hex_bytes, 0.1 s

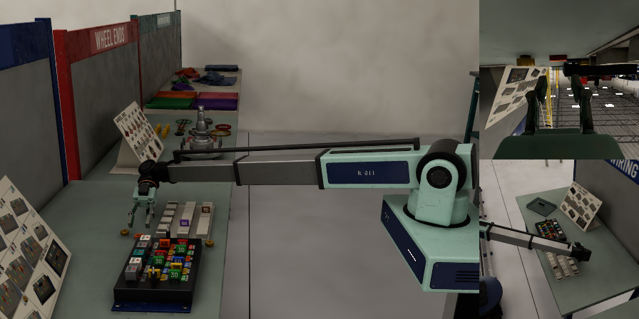R -310 679 1345, -2 42 -91, 100 0 -2, 44. Base. Camera 1578, 1 32 95, 100 -2 0

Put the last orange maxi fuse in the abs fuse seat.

8508008268008008008B4800800800
